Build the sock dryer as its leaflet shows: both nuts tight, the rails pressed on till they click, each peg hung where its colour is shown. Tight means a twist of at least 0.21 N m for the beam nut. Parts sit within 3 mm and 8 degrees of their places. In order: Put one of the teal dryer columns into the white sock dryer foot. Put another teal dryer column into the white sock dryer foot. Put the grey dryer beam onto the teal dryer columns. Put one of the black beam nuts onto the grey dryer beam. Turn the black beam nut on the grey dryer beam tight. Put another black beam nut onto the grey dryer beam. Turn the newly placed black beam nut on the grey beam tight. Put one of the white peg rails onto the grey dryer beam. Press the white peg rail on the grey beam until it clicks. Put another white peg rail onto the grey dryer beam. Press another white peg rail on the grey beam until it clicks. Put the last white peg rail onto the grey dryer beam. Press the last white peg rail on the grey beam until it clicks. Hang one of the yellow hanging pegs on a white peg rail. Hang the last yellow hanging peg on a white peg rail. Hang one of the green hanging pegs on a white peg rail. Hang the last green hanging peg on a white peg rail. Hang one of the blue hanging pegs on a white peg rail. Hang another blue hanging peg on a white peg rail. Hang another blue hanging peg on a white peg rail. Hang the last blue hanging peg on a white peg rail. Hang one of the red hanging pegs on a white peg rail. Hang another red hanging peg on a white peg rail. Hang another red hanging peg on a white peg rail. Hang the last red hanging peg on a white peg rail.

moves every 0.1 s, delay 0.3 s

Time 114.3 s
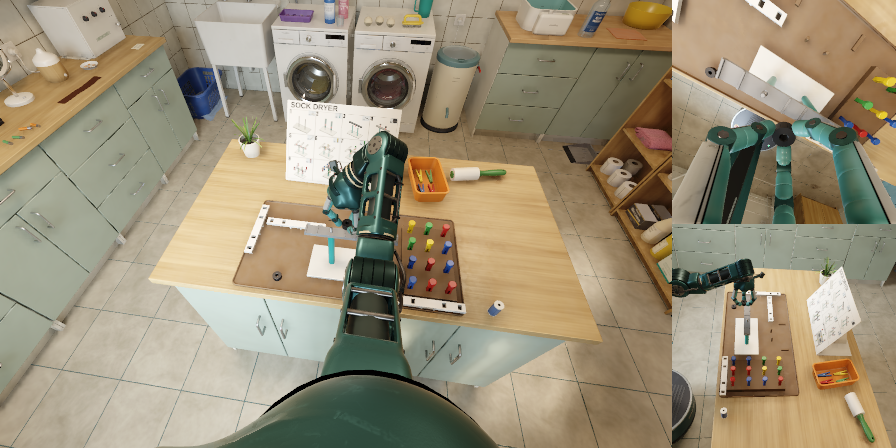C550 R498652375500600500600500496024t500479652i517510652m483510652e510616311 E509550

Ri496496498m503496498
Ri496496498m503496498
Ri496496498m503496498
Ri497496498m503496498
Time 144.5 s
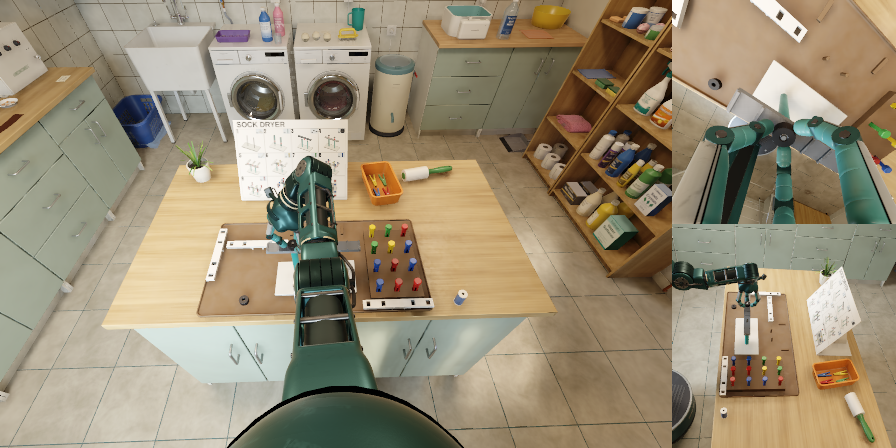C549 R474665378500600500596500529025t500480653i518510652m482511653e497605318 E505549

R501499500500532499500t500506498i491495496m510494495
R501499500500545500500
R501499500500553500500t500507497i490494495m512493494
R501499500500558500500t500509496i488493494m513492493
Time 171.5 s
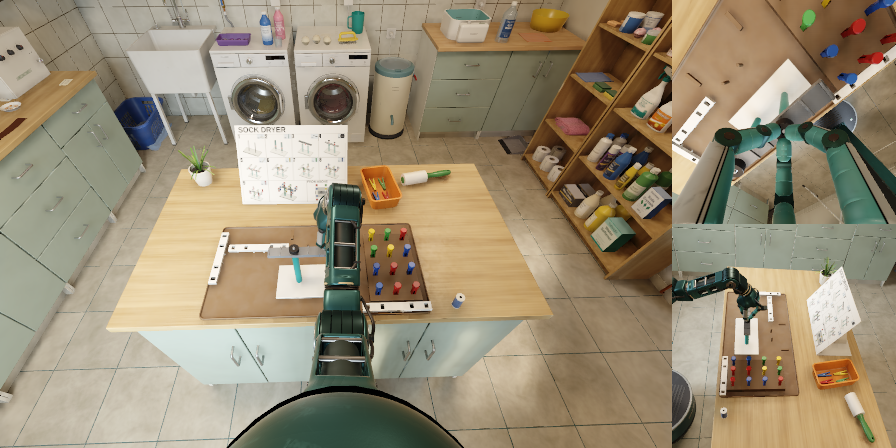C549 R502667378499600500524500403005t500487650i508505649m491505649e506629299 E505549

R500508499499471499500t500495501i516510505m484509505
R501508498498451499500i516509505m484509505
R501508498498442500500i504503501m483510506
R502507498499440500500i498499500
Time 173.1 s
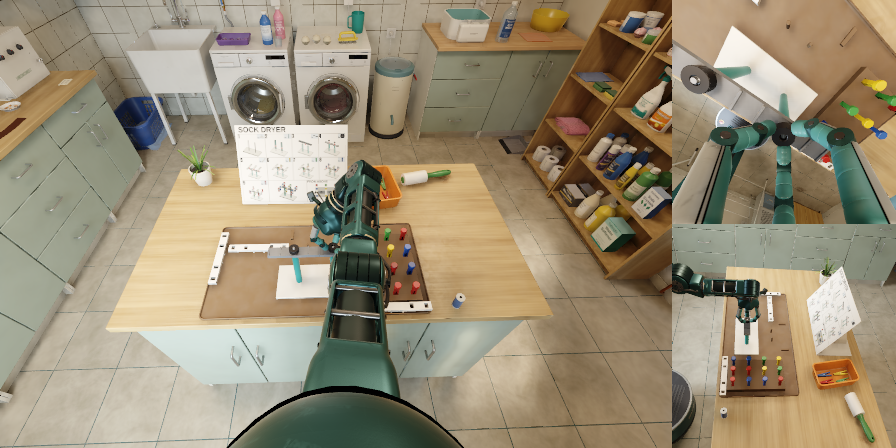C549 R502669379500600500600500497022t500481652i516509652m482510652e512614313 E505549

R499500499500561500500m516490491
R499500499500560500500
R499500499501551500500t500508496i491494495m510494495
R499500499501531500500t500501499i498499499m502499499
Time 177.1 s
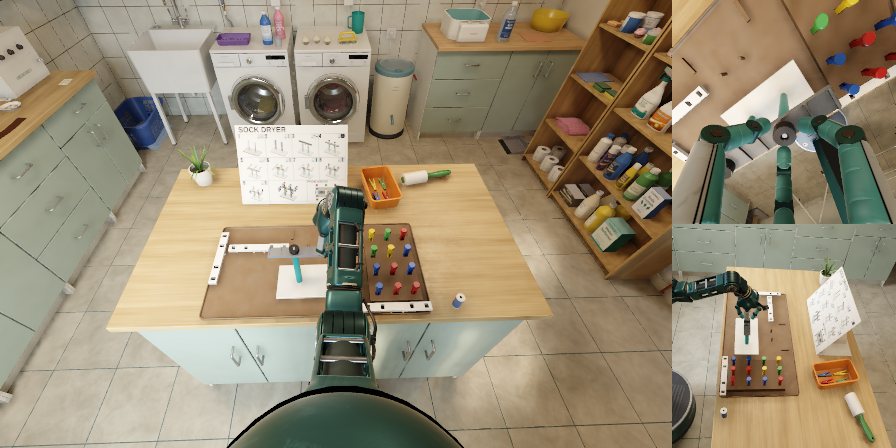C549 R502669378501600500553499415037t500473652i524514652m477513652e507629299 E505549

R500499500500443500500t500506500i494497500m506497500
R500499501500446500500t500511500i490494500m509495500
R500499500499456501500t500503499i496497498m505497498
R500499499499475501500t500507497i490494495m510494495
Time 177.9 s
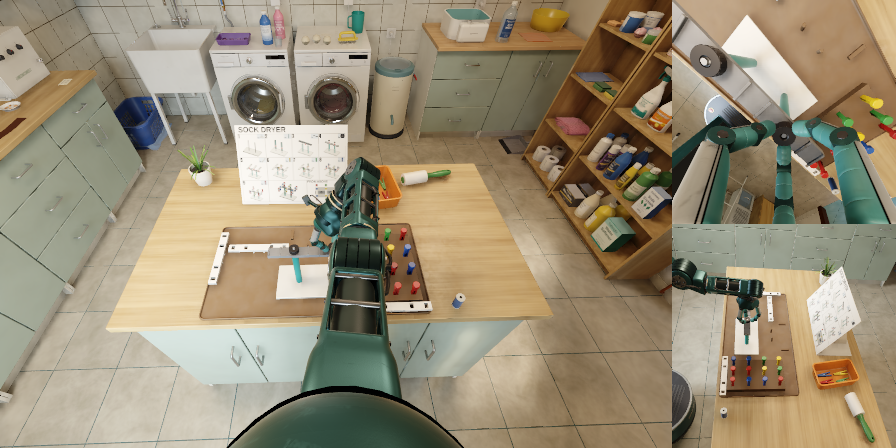C549 R502669378500600500594500533023t500480651i517510651m483510652e512604318 E505549

R500500500501557500500t500509496i488493494m514492492
R500500500500560500500t500510496i487492493m516491492
R500500500500561500500
R499500500500560500500
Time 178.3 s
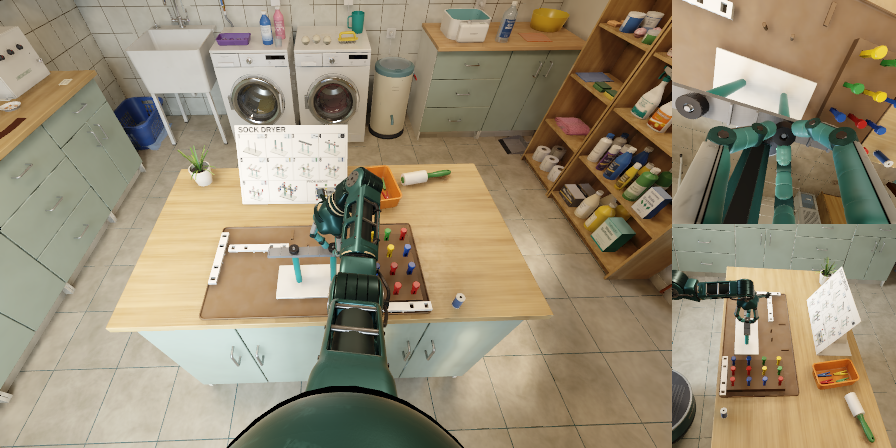C549 R502669378501600500593499463022t500481651i517510651m483510652e511621307 E505549

R499500500501556500500t500507497i490494495m512493494
R499500500501538500500t500502499i496498498m504498498
R499500500501517500500t500499500i501500500m499500500
Rt500498500m499501500
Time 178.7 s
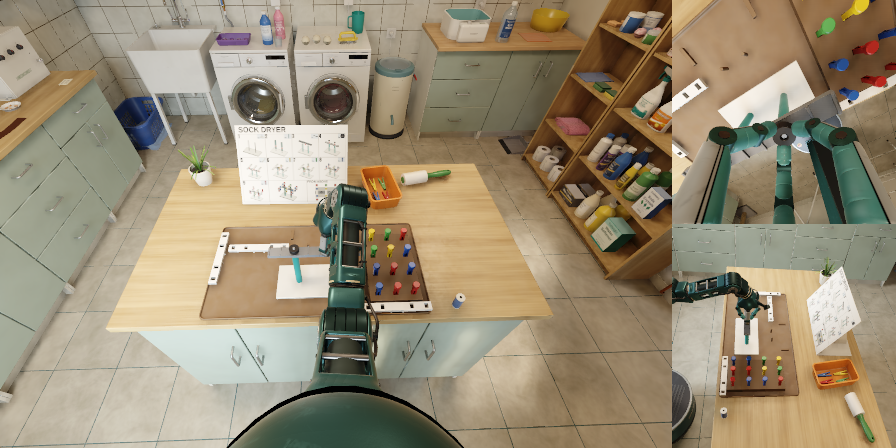C549 R502669378500600499542499409022t500481651i517510651m483510652e507629300 E505549

R500499501499496500500t500498500i501500500m499501500
R500500500499475499500t500497500i501501500m498501500
R500500500499455499500t500497500i502501500m497502500
R500501499500444500500
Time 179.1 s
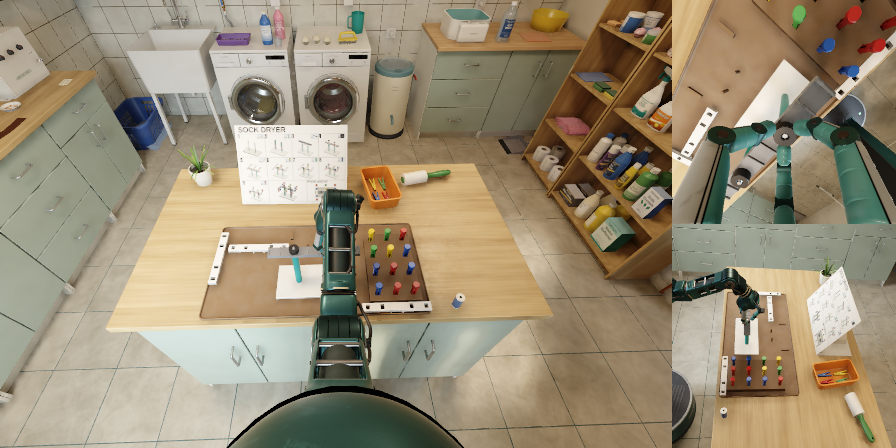C549 R502669378500600500520500402026t500479651i519511652m481511652e505630298 E505549

R501500500500441501500i502501500
R501500500500440501500t500498501m499501500
R501499501500441501500t500500501i498499500m502499500
R500499501500444501500t500506501i497498500m504498500
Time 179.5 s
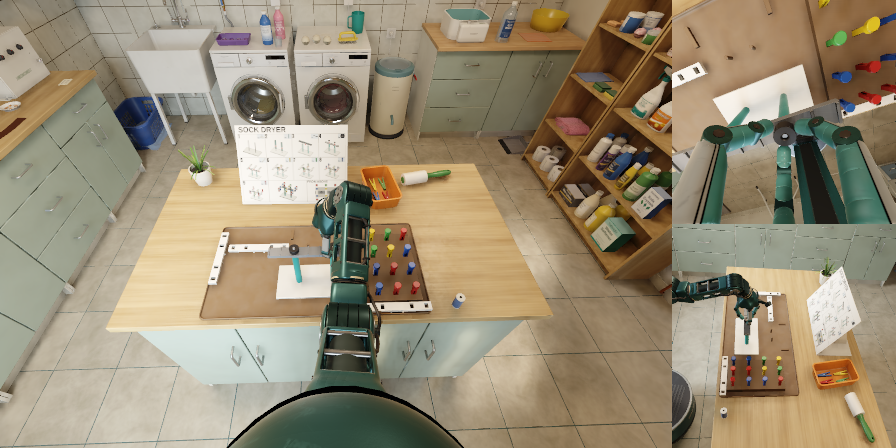C549 R502669378501600500574499432031t500477651i521512652m478512652e508627301 E505549

R499499500499448500500t500504500
R499499499499462500500t500505500i497498500m504498500
R500499499500481500500t500500499i497498501m504497500
R501500500500507500500t500499500i497498501m501500500
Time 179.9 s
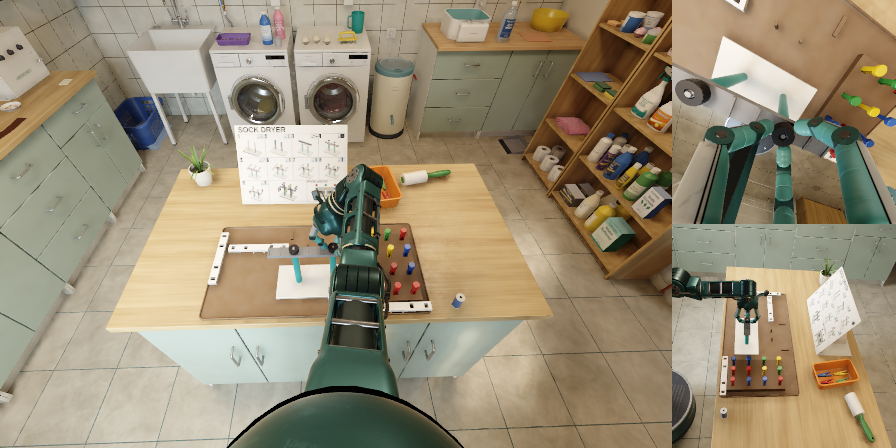C549 R502669378500600501598499518027t500479653i519511652m481511653e512610316 E505549

R501500500500530500500t500504498i496498498m505497497
R500501499500546500500t500510496i490494494m512493494
R500501499500554500500t500515494i486492491m517490491
R500500500500558500500m516491492
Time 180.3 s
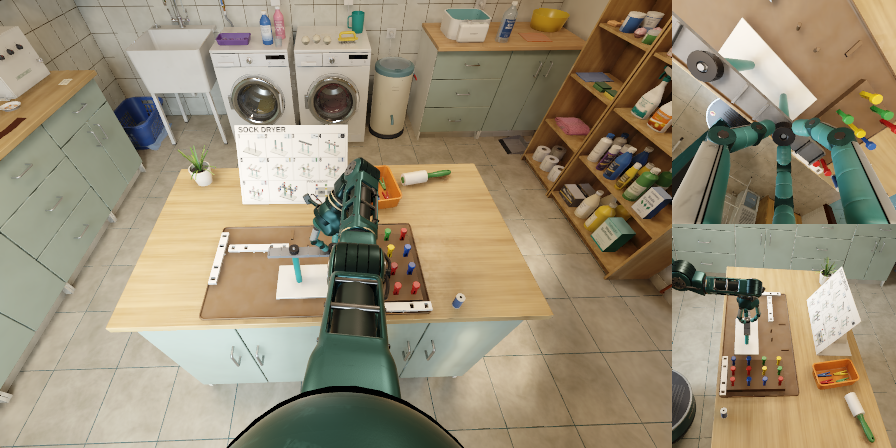C549 R502669379501600500599499515025t500479652i517510653m482511653e512610315 E505549

R499500500501560500500m515491492
R499500499501561500500m515491492
R499500499501560500500m515490492
R499500500501551500500t500508497i492495496m509494496
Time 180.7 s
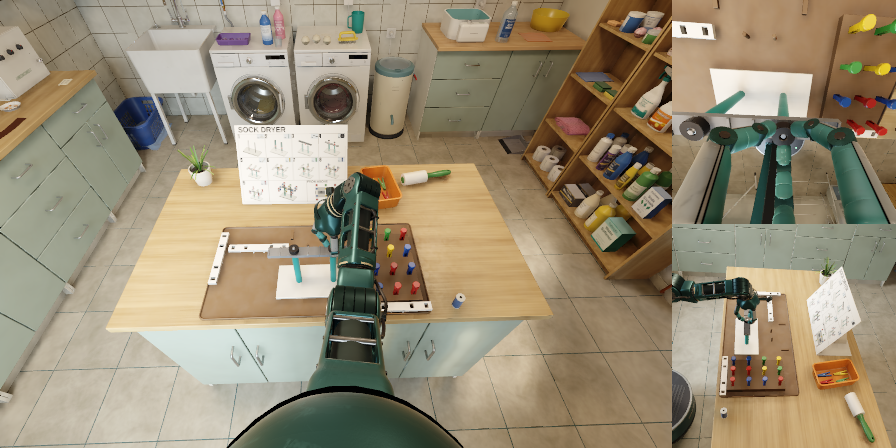C549 R502669378501600499585499447022t500481652i516509651m483510652e511622306 E505549

R498500500501531500500t500501499i499499499m502499499
R498500500500512500500t500499500i501500500m499500500
R499501501t500499500i501500500m499501500
R499501501499491499500t500498500i501500500m498501500
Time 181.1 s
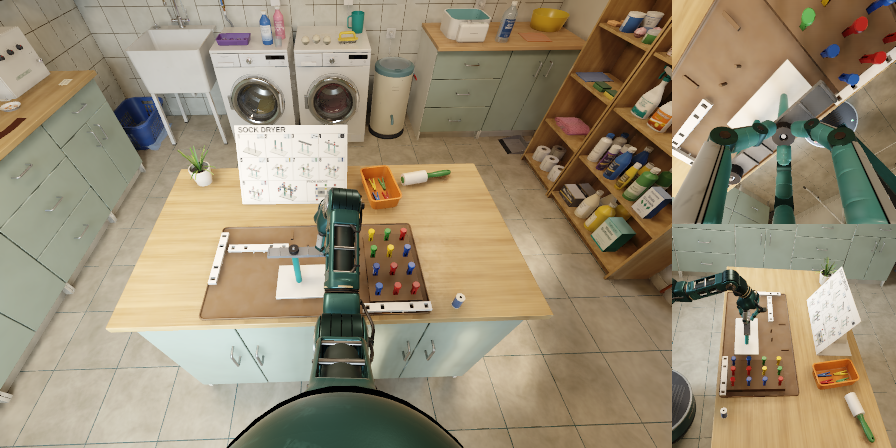C549 R502669378500600500524501403022t500481652i516509652m483510652e505630298 E505549

R499501500499469499500t500497500i501501500m498501500
R499500500499450500500t500495500i504502500m496502500
R500500500500442500500i505503500
R501499501500441501500
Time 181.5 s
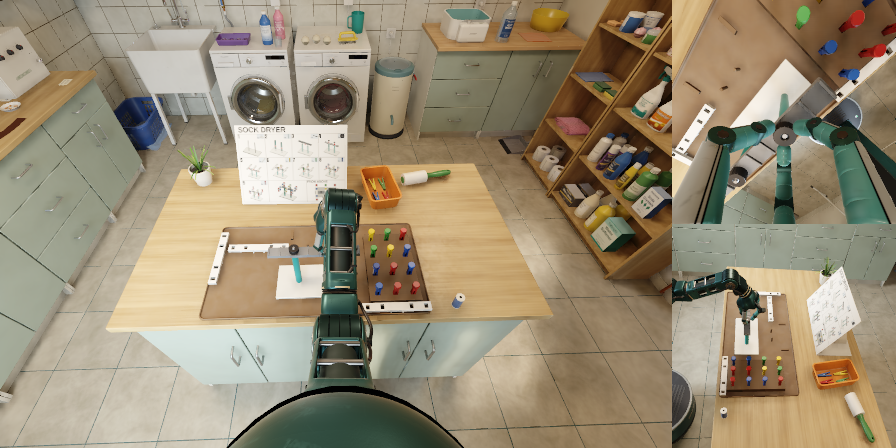C549 R502669378501600500536499407028t500478652i519511652m480511652e506630299 E505549

R501499501500441501500t500499500i502501500
R500499501500442501500t500504500i496498500m504497500
R500500500500445500500t500510500i490494500m509495500
R499499500500451500500t500503499i496498499m505497498
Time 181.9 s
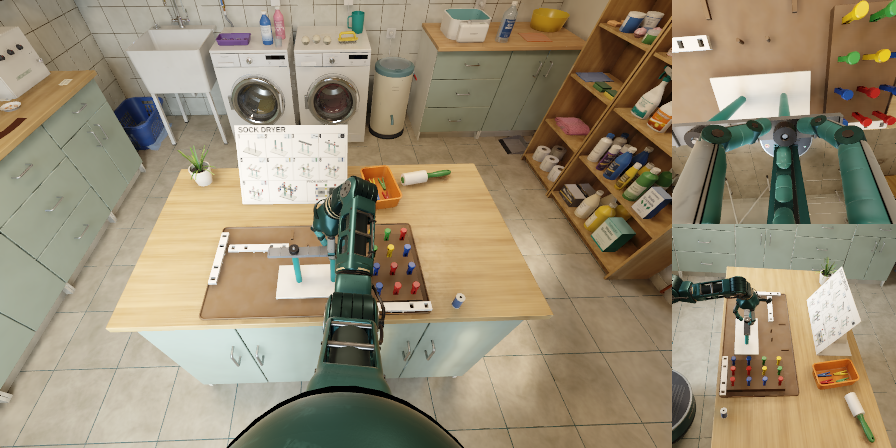C549 R502669378501600500590499456036t500474652i523514652m477513653e510624304 E505549

R499499499500467501500t500501500i499500500m502499500
R500499500500488501500t500503499i496498498m505497498
R501499501500515500500t500509498i489494496m512493495
R501500501500536499500t500513495i484490492m518490491
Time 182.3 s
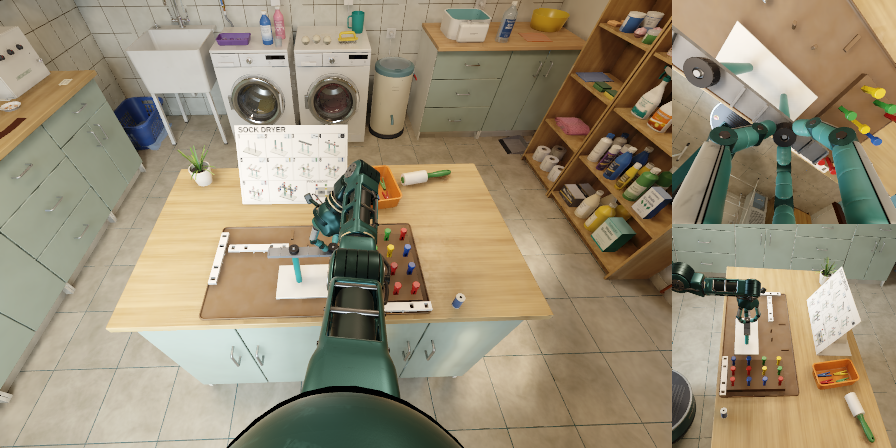C549 R501669378500600500596500528026t500480652i518511652m481511653e512609316 E505549

R501500500500549500500t500512495i484491492m519489490
R501500500500556500500t500510495i486492493m517490491
R500500500500559500500t500511495i484491492m518490491
R500501500500560500500
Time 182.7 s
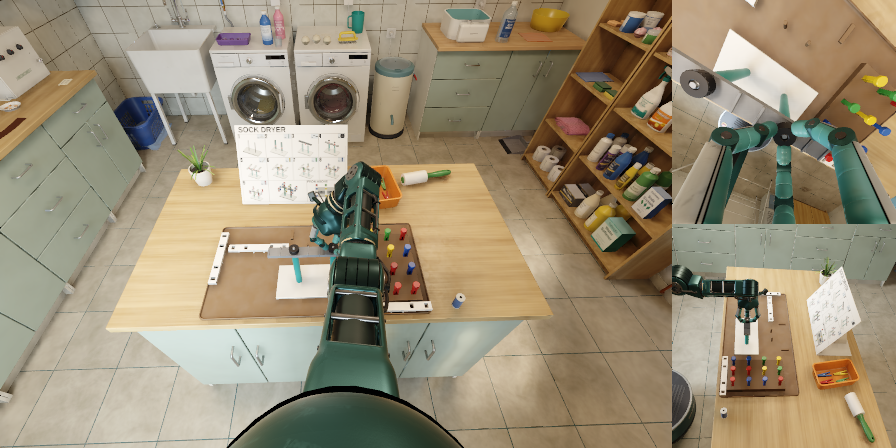C549 R502669378500600500600500491021t500483652i517510652m482510653e512616311 E505549

R500501499500560500500
R500500499500560500500t500510495i485492492m517490491
R499500499501546500500t500505498i493496497m508495496
R499500499501524500500t500499500i499500500m499500500
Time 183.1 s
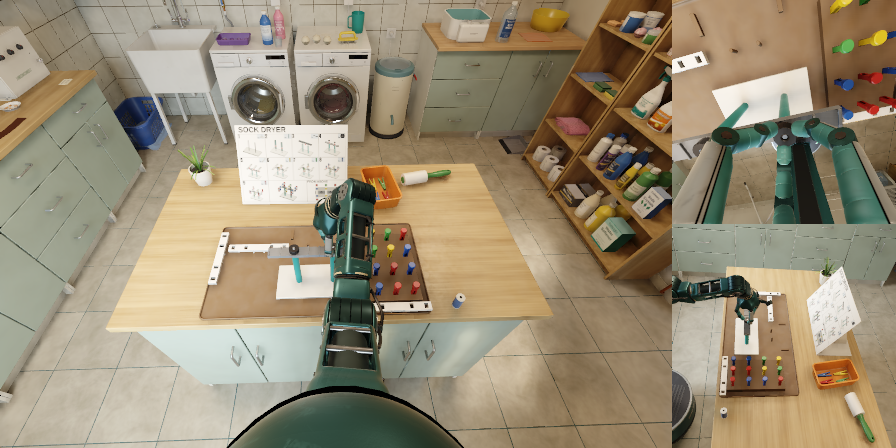C549 R502669378500600499558500419021t500483652i517510652m482510653e508628301 E505549

R499500498500508499500i501500500
Rt500498500i501501500m499501500
Rt500498500m498501500
Rt500497500i502501500m497502500
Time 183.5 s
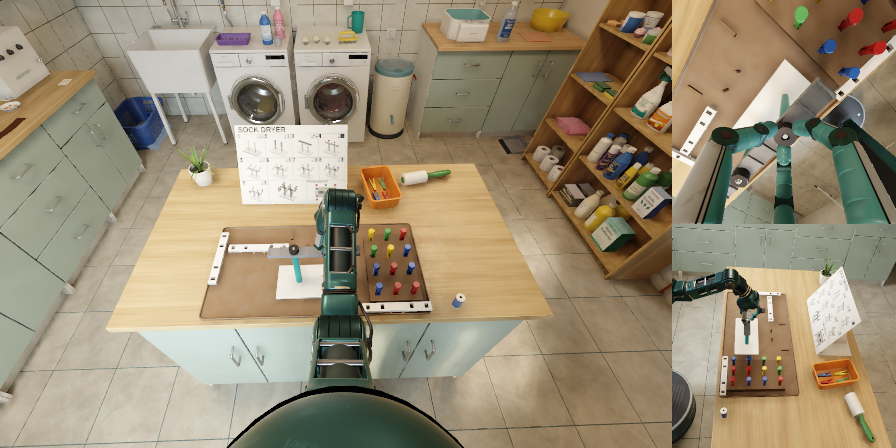C549 R502669378500600501519501402024t500481652i518510652m481511653e505631298 E505549

Rt500494500i505503500m496502500
R500500500i506503499
Ri503502500
R501500501500495500500
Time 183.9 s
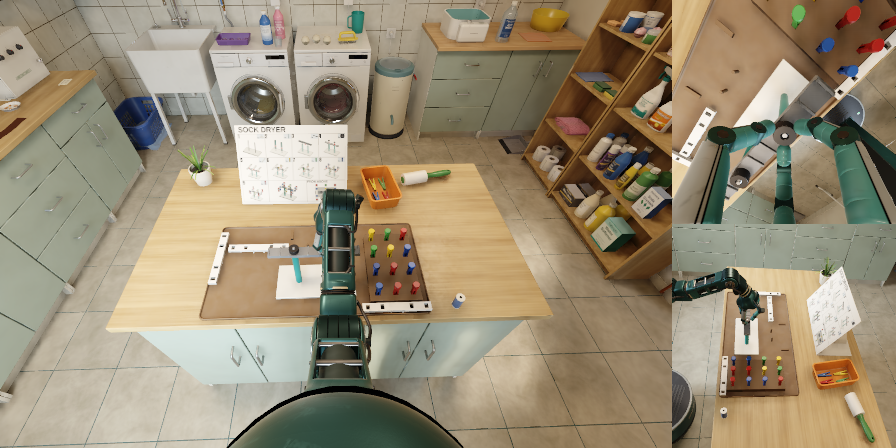C549 R502669378500600500518500402031t500477652i521512653m478512653e504631297 E505549

R501501500500474500500m500500499
R502501500500453500500
R501500500500443500500
R501500501500441501500
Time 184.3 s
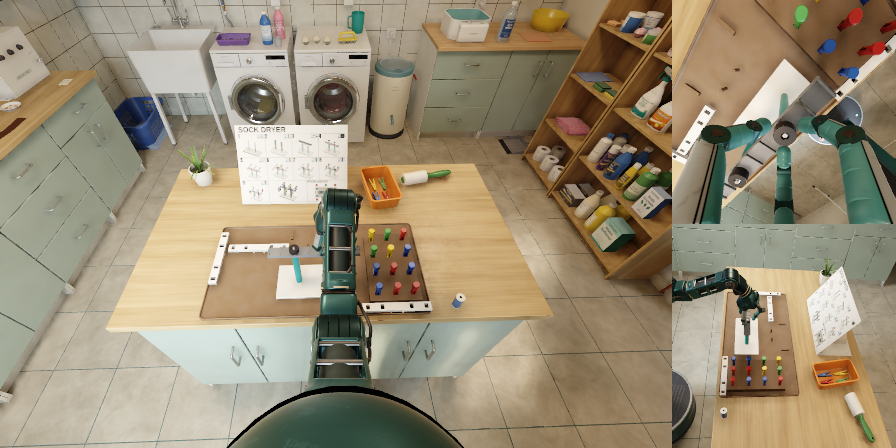C549 R502669378501600500525500403037t500474652i524514652m477513653e505630298 E505549

R500500501499441501500
R500500501500441501500t500503500i497498500m502499500
R500499501500445500500t500508500i492496500m507496500
R500499500500449500500t500501500i498499499m501499500
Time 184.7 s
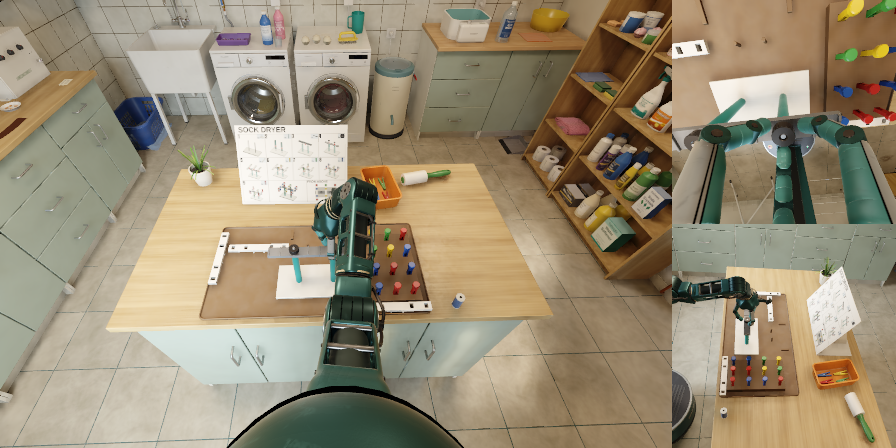C549 R502670378501600500587500451037t500474652i524514652m477513652e510625304 E505549

R499499500500463501500t500504498i493496497m507496497
R499499500499482501500t500509496i489494494m511493494
R500500500500507500500t500513495i485491493m516491493
R500499501500529499500t500507498i491495497m510494496
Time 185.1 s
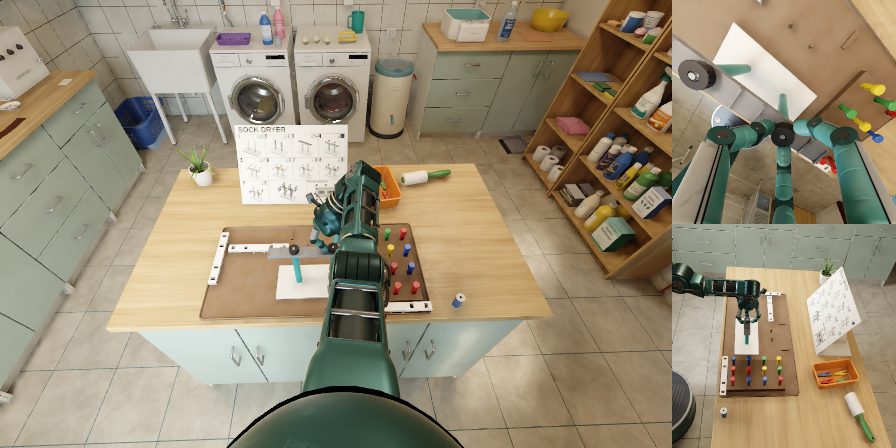C549 R502669378500600501597499526028t500477652i519511652m481511652e512609316 E505549

R501499500500544500500t500507497i491495496m511494495
R500500500500553500500t500508497
R500500500501558500500
R500500500501560500500t500510496i489494494m513493493
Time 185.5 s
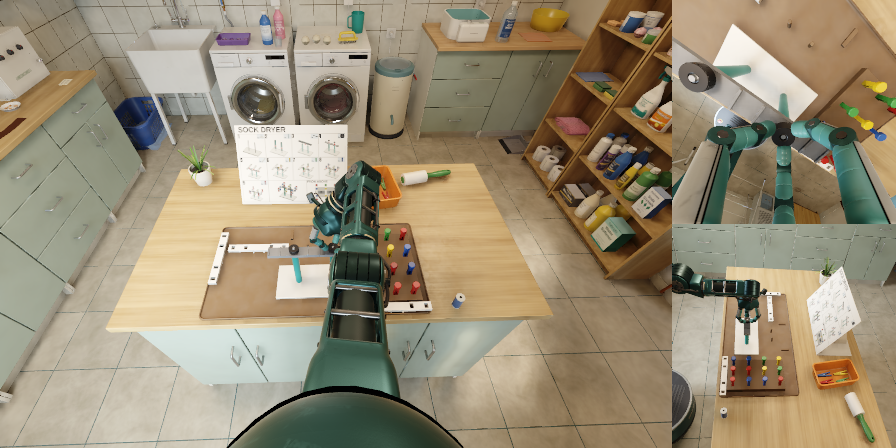C549 R502669379501600500600499508023t500480651i516509651m483510652e512610316 E505549

R500500500501560500500t500511495i487493493m514492492
R500500500500560500500m515491492
R500499500500553500500t500507497i491495496m510494495
R500499501501533500500t500502499i498499499m502499499
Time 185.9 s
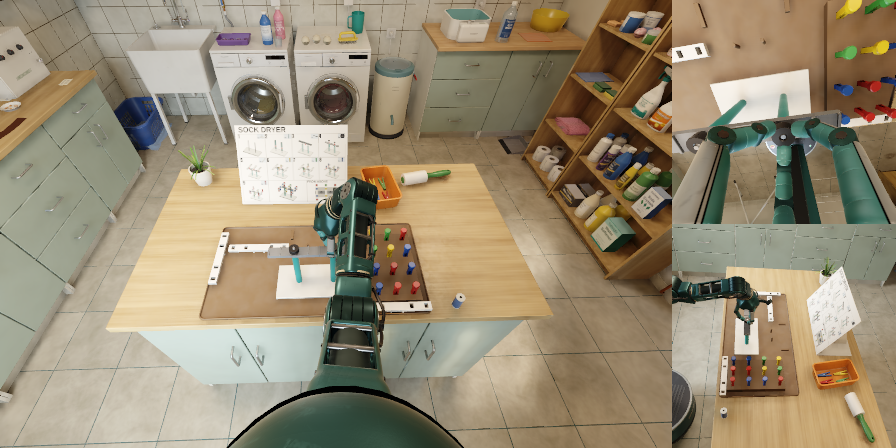C549 R502670378500600500565500424022t500480651i516509651m483510651e508627301 E505549

R500500501501513500500t500499500i501500500m499500500
Rt500498500i501501500m499501500
R500500500499493500500t500497500i501501500m499501500
R499501500499472500500t500497500i502501500m498501500
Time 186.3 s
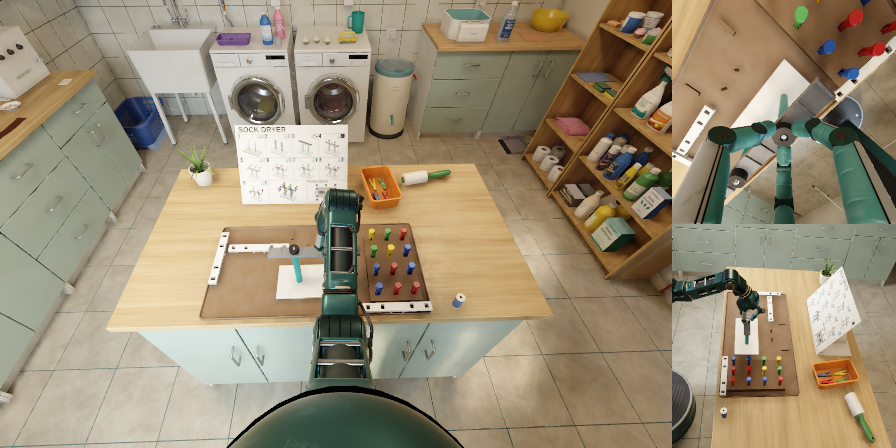C549 R502669378500600501519501402025t500480651i517510651m481511652e505631298 E505549

R500501500499452500500
R500501500500442500500
R501499500500441500500t500498500i502501500m498501500
R501500499500441501500i503502500
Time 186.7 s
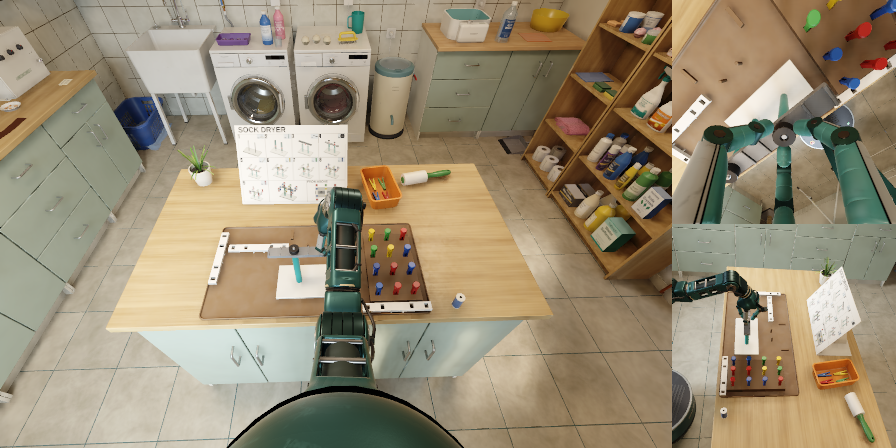C549 R502670378501600500553499415030t500476652i519511652m480512652e508629300 E505549

R500499500500442501500t500502501i498499501m503498501
R499500501500445501500t500509501i496498501m508496501
R499499501500450500500t500503501i499500501m501499500
R500499500499465500500t500504498i494497497m506497497
